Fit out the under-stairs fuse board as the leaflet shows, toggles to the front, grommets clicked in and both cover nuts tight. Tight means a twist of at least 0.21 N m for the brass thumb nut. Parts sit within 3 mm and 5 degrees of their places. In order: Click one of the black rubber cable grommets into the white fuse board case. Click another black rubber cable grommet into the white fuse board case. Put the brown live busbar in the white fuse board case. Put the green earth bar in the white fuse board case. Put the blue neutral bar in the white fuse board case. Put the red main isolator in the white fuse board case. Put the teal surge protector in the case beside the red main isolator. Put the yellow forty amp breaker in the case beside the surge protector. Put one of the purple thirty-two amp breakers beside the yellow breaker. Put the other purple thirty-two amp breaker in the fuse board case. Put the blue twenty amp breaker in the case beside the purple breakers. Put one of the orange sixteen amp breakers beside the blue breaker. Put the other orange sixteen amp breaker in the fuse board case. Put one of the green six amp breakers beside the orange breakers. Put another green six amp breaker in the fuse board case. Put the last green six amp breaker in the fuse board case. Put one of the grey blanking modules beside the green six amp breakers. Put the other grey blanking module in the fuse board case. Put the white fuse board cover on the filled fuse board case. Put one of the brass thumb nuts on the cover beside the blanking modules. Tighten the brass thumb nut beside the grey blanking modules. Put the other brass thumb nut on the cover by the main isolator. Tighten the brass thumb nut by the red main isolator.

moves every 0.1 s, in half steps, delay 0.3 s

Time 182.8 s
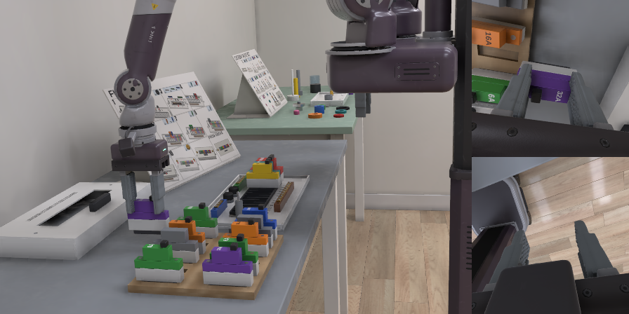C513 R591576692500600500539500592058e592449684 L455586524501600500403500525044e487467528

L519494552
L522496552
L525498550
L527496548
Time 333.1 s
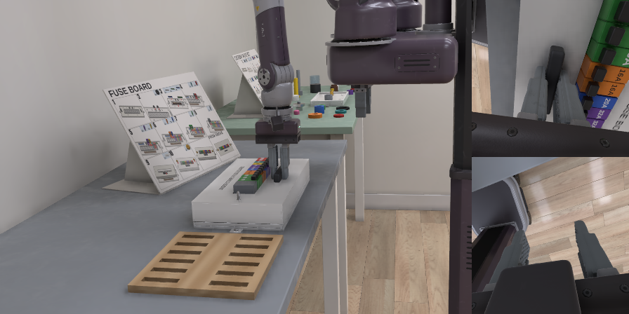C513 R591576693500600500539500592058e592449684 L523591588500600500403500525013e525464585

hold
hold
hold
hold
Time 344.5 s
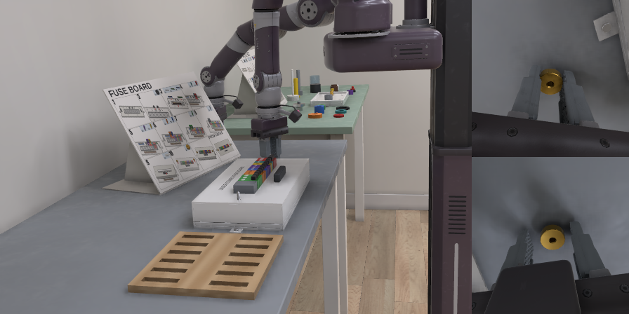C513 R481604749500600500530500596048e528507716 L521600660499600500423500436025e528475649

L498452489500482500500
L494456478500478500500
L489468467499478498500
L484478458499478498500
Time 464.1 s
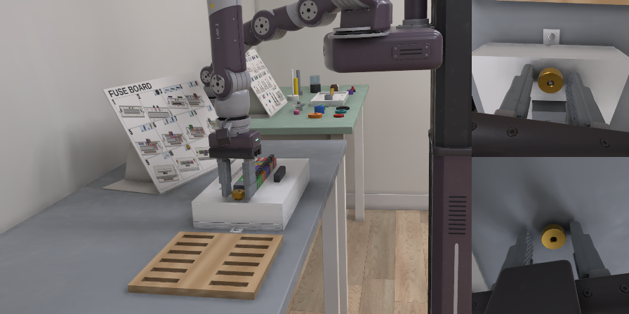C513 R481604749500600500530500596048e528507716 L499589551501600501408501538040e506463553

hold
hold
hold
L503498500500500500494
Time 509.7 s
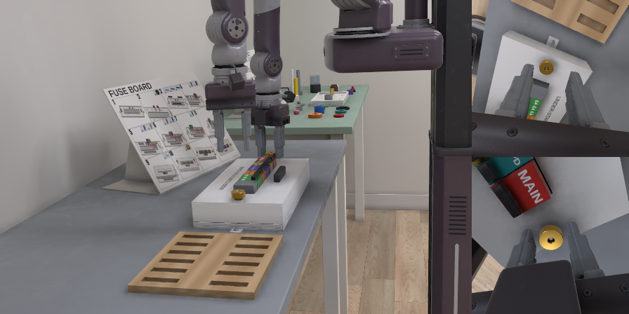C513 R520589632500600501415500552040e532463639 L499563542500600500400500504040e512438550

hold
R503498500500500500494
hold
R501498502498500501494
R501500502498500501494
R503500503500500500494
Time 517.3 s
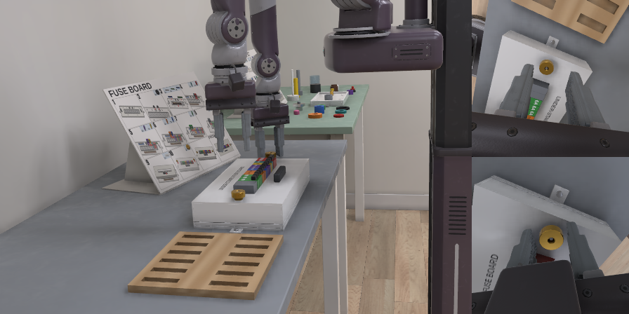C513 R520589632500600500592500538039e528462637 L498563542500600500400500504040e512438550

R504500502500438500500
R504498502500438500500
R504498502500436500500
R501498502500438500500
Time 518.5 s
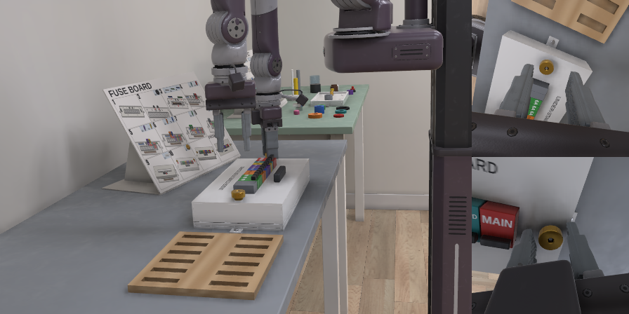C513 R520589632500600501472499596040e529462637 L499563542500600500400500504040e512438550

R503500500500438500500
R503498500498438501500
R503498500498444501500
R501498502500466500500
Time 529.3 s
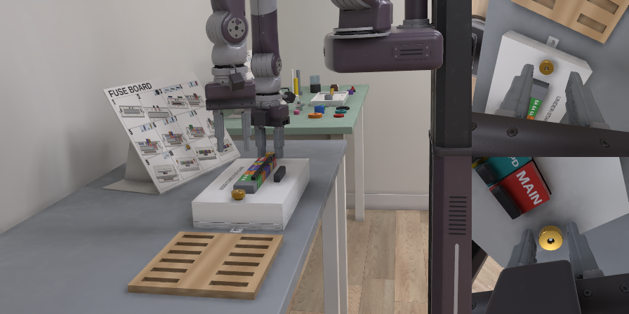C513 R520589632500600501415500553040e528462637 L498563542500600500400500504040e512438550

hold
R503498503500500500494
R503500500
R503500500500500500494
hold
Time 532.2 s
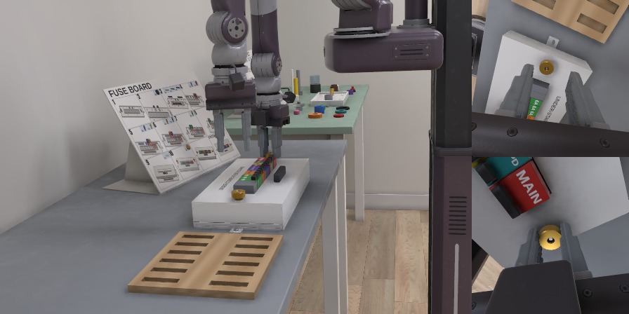C513 R520589632500600500416500554025e528462637 L499563542500600500400500504040e512438550

R501498502500582500500
R503498500500582500500
R503498500500582500500
R503498500500580500500
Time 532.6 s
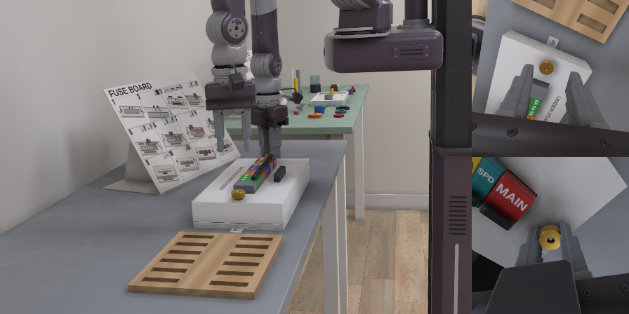C513 R520589632500600501442500582026e528462637 L498563542500600500400500504040e512438550

R503498500500582500500
R503498500500580503500
R503498500501580502500
R503498500500580500500
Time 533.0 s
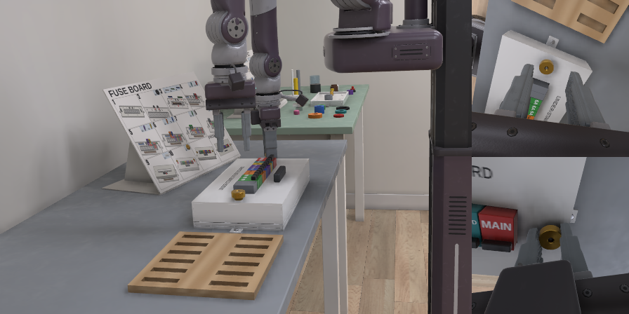C513 R520589632501600501499499600026e528462636 L498563542500600500400500504040e512438550

R503498503500580500500
R503498503500580500500
R503498503500582500500
R503498503500580500500
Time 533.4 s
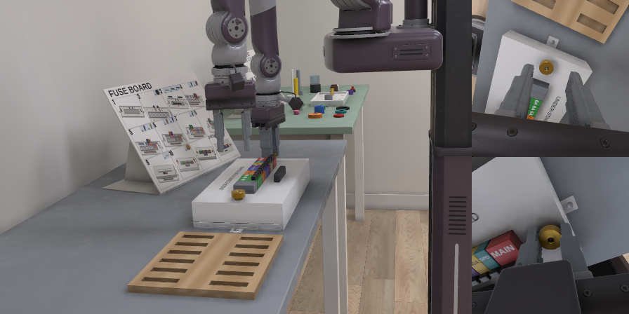C513 R520589632501600500561500579026e528462637 L498563542500600500400500504040e512438550

R504498502500580500500
R504498502500580500500
R504498502500580500500
R504498502500580500500
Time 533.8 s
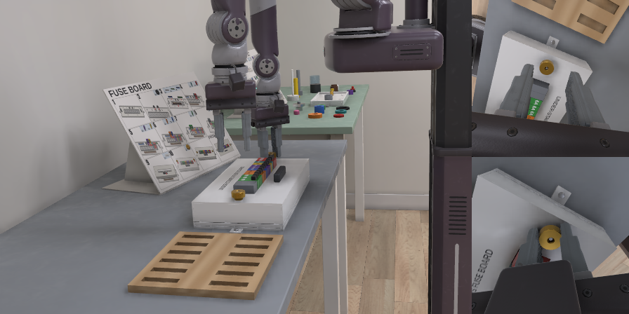C513 R520589632501600500595499530026e528463637 L499563542500600500400500504040e512438550

R504498502500580500500
R504498502500572500500
R504498502500544500500
hold
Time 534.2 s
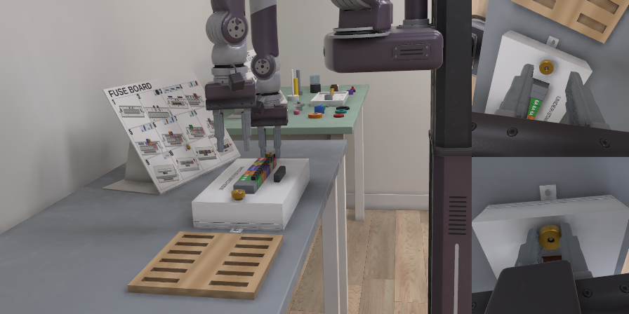C513 R520589632501600500598499478025e528463637 L498563542500600500400500504040e512438550

hold
R504498502500500500515
hold
hold
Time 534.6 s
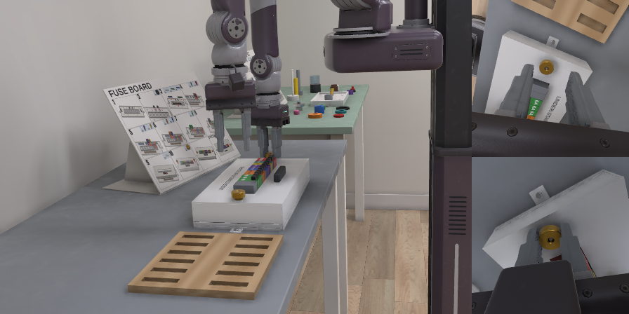C513 R520589632500600499585499447025e528463637 L499563542500600500400500504040e512438550

hold
R501500502
hold
hold
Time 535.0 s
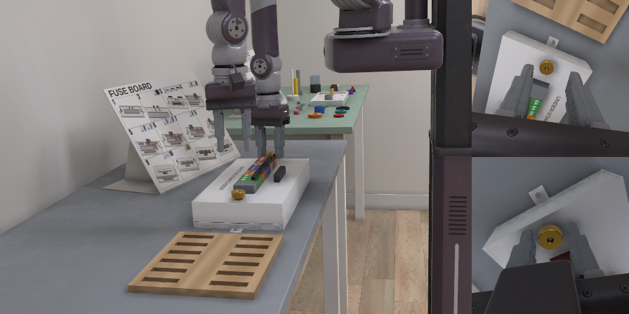C513 R520589632500600500584499446040e528462637 L499563542500600500400500504040e512438550

hold
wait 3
R503498503500494500500
R504498502500472500500
R504500502500450500500
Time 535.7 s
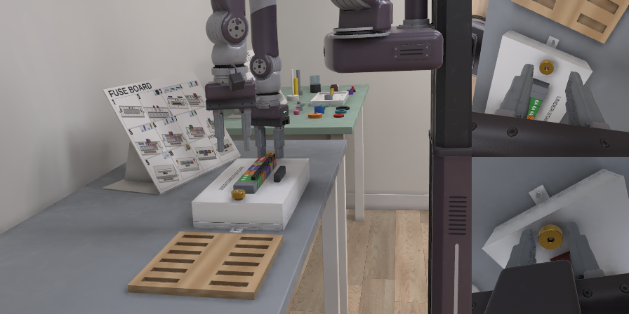C513 R520589632500600500585499447040e528463637 L499563542500600500400500504040e512438550

R503500503498438501500
R503498503498436501500
R504498502500438500500
R504498502500436500500
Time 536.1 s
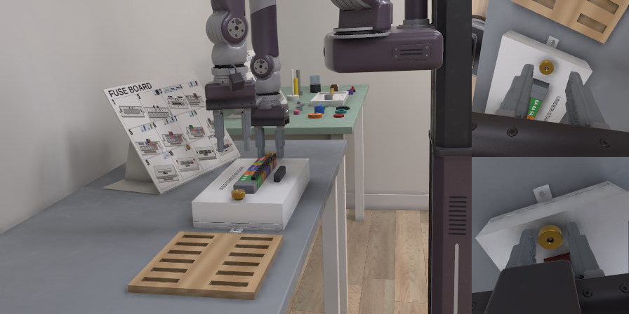C513 R520589632501600500595499469040e528462637 L499563542500600500400500504040e512438550

R501500502500436500500
R501498502500438500500
R504500502500438500500
R503500500500438500500
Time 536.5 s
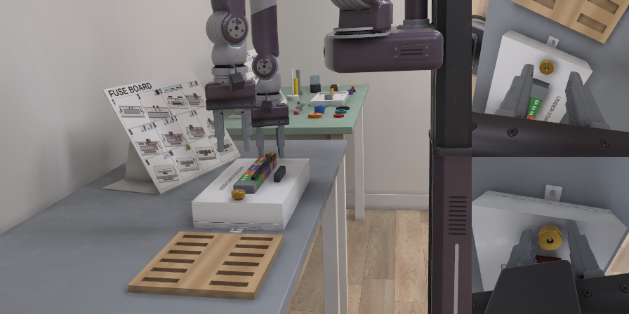C513 R520589632501600500599499516040e528463637 L499563542500600500400500504040e512438550

R501498502500436500500
R503498503500438500500
R504498502500438500500
R504500502500438500500
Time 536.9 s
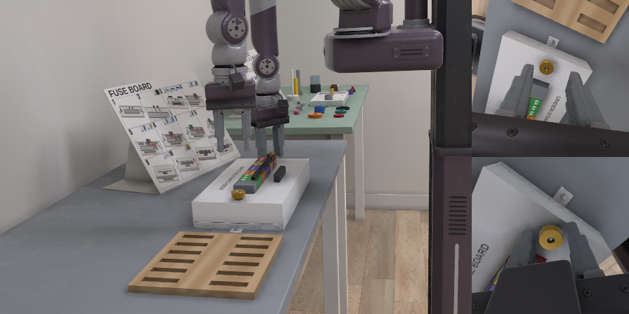C513 R520589632501600500577499563040e527462636 L499563542500600500400500504040e512438550

R504500502500438500500
R504500502500438500500
R504498502500438500500
R501498502500436500500
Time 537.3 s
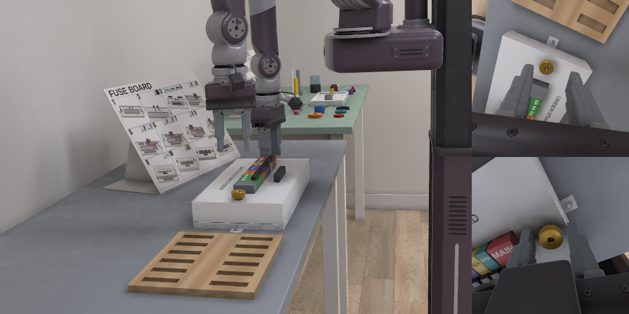C513 R520589632501600500546499589040e527462636 L499563542500600500400500504040e512438550

R501498502500438500500
R501498502500438500500
R501498502501436502500
R501498502501438502500
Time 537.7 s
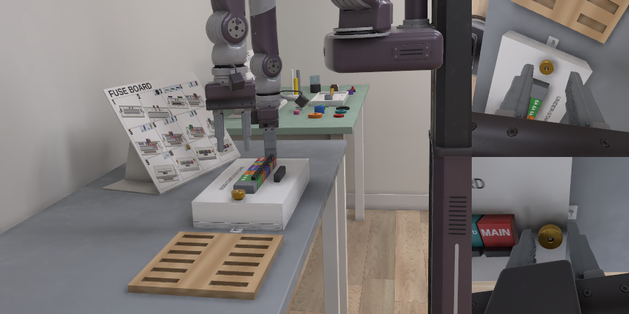C513 R520589632501600500496500600040e527462636 L499563542500600500400500504040e512438550

R501498502501438502500
R501498502500438500500
R501498502500438500500
R501500502500438500500
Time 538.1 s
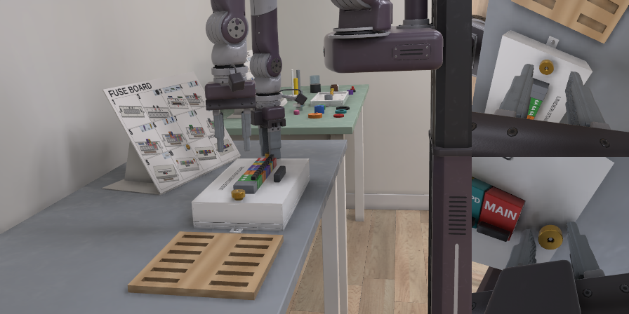C513 R520589632500600501457499590040e528463637 L499563542500600500400500504040e512438550

R503500500500444500500
R503498500500466500500
hold
hold
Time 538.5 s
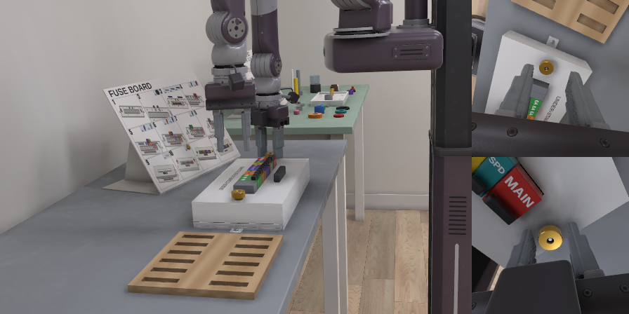C513 R520589632500600501421499561040e529463637 L498563542500600500400500504040e512438550

hold
hold
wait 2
R504500502500500500494
hold
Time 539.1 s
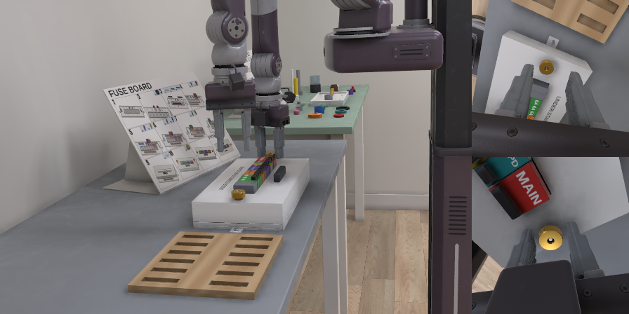C513 R520589632500600501415499553040e529463636 L499563542500600500400500504040e512438550

R503498503498500501494
hold
R503498503500500500494
hold
R503498500500500500494
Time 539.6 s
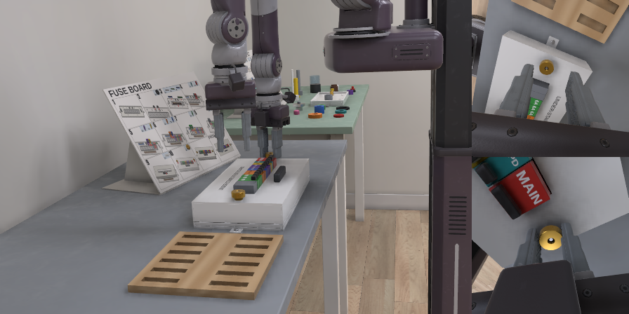C513 R520589632500600501415499553028e529463637 L498563542500600500400500504040e512438550

hold
hold
hold
hold
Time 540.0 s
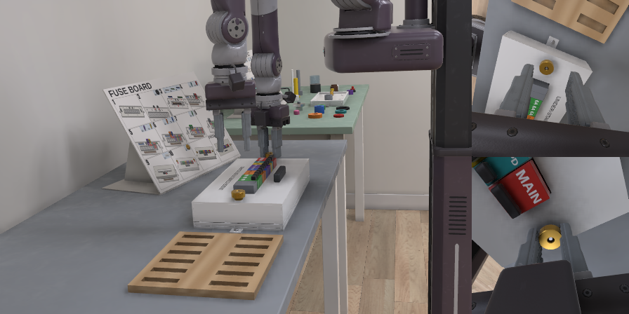C513 R520589632500600501415500553026e529463637 L498563542500600500400500504040e512438550

hold
hold
hold
R501500502
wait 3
R501498502
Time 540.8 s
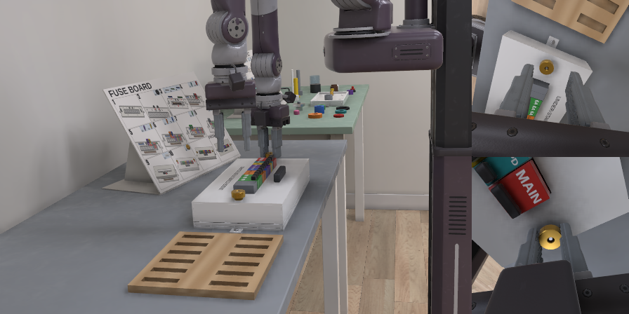C513 R520589632500600501415500553025e529463637 L499563542500600500400500504040e512438550

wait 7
R503498503500508500500
R503498503500536500500
R504498502500566500500
R504498502500580500500
R503498500500582500500
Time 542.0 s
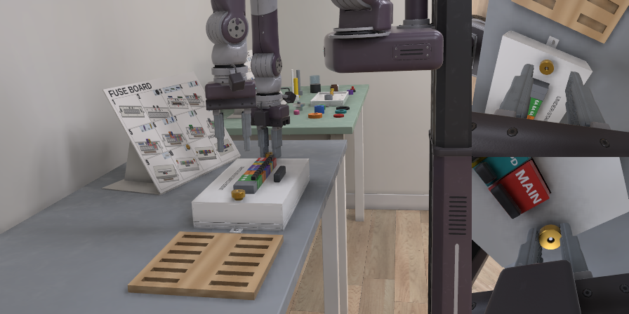C513 R520589632500600501416500555025e528463637 L499563542500600500400500504040e512438550

R503498500500582500500
R501498502500580500500
R501498502501580502500
R503498503501580502500
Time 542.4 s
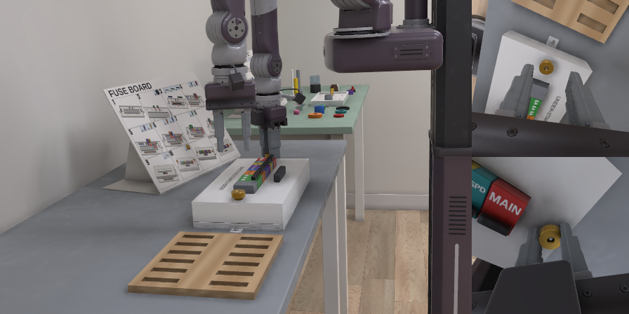C513 R520589632500600501456500590026e528463637 L498563542500600500400500504040e512438550

R504498502500580500500
R504498502500582500500
R504498502500580500500
R504498502500580500500
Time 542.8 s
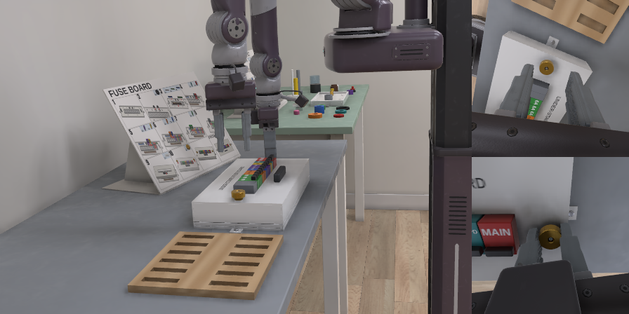C513 R520589632501600500521499598026e528463637 L499563542500600500400500504040e512438550

R504498502500580500500
R504498502500580500500
R504498502500580500500
R504498502500582500500
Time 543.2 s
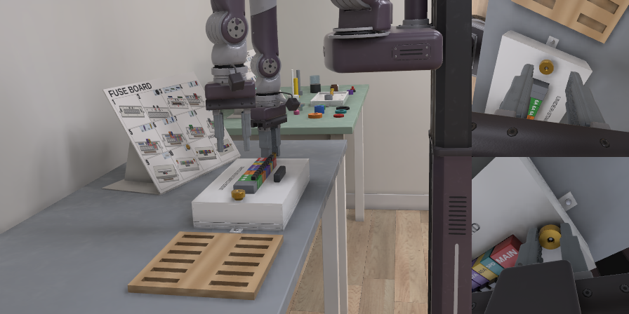C513 R520589632501600500567499574025e528463637 L498563542500600500400500504040e512438550

R504498502500582500500
R504498502500580500500
R504498502500580500500
R504498502500580500500
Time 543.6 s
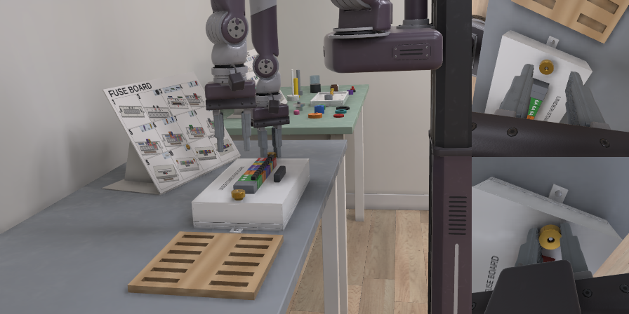C513 R520589632501600500597499523025e528463637 L498563542500600500400500504040e512438550

R504498502500572500500
R504498502500544500500
R504498502500516500500
hold
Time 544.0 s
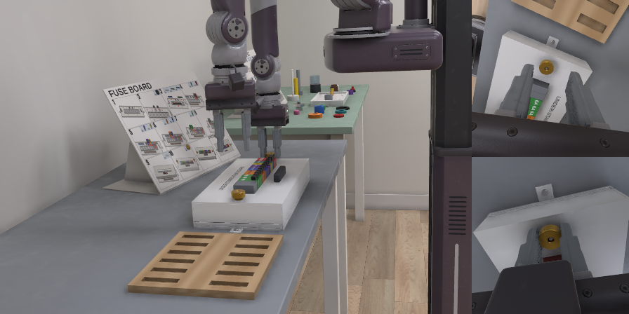C513 R520589632500600499591499458025e528463637 L498563542500600500400500504040e512438550

hold
R504498502500500500515
hold
hold
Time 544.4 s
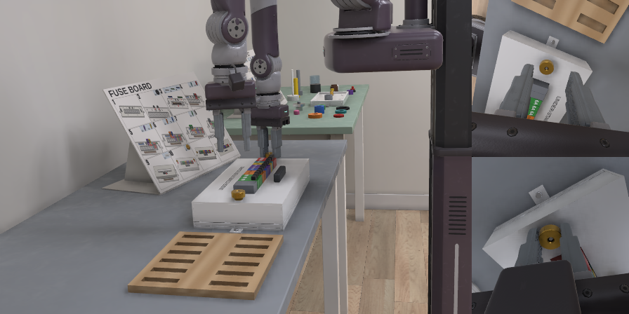C513 R520589632500600499584499446025e528463637 L498563542500600500400500504040e512438550

R501500502
hold
hold
hold
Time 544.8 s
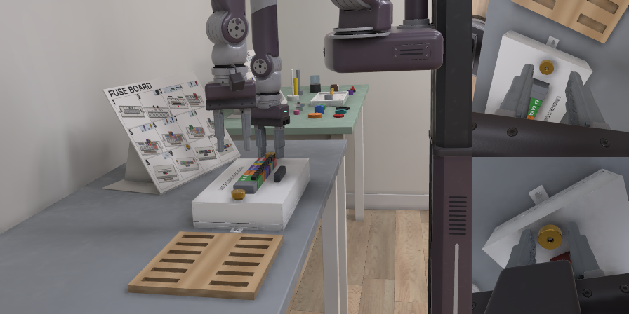C513 R520589632500600499584499446040e528463637 L499563542500600500400500504040e512438550

hold
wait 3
R504498502500494500500
R504498502500472500500
R504498502500450500500
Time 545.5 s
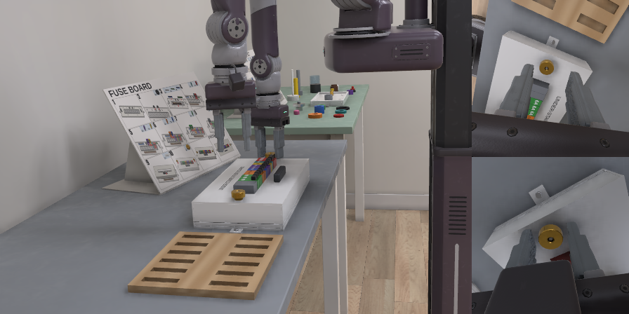C513 R520589632500600499584499446040e528463637 L499563542500600500400500504040e512438550

R503500503500438500500
R503500503498436501500
R503498503498436501500
R501498502500438500500
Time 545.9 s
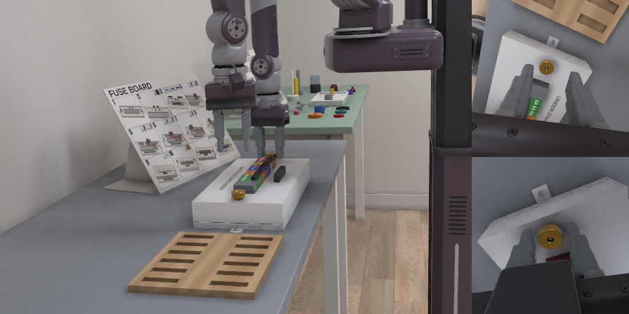C513 R520589632501600499593499463040e528463637 L499563542500600500400500504040e512438550

R503498500500438500500
R504500502500436500500
R501498502500436500500
R504500502500438500500
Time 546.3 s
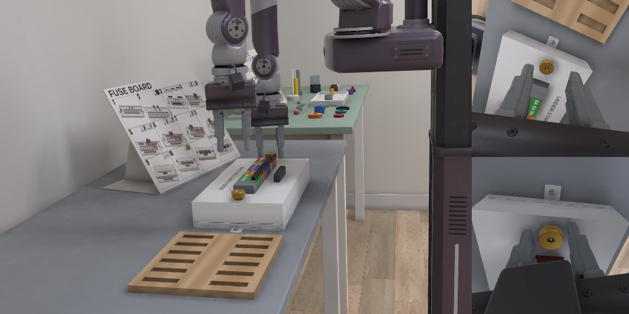C513 R520589632501600499599499515040e528463637 L499563542500600500400500504040e512438550

R504500502500438500500
R503498500500438500500
R501498502500438500500
R503498503500438500500
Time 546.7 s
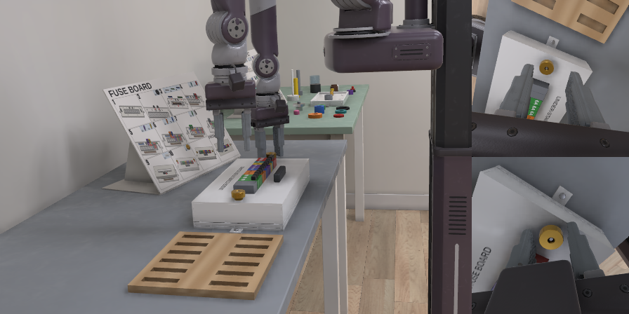C513 R520589632501600500585499553040e528463637 L499563542500600500400500504040e512438550

R503500503500436500500
R503500503500438500500
R504498502500438500500
R504498502500438500500
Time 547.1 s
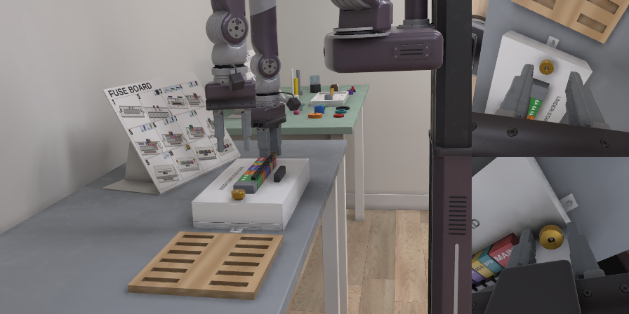C513 R520589632501600500547499588040e528463637 L498563542500600500400500504040e512438550

R501498502500436500500
R501498502500438500500
R501498502500438500500
R501500502500438500500
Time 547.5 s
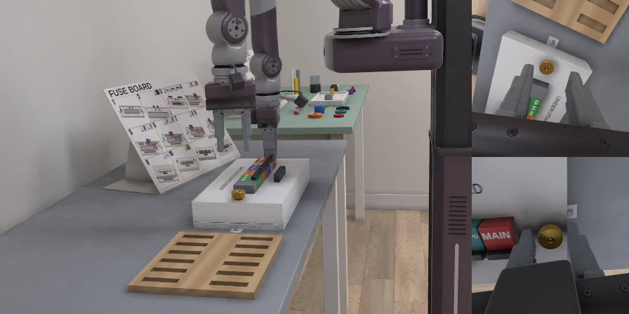C513 R520589632501600501508499600040e528463636 L499563542500600500400500504040e512438550

R501500502500438500500
R501498502500438500500
R503498500500438500500
R503498500500438500500
